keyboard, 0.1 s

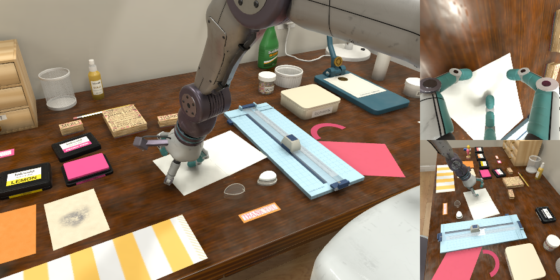R -77 451 584, -30 88 37, 28 -29 92, 57, tips 0 -37 115, 30 17 115, -30 17 115. Camera 1227, 0 55 83, 100 0 0

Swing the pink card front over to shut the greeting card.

> a1 r1 w3 x1 thumb 0 1 1
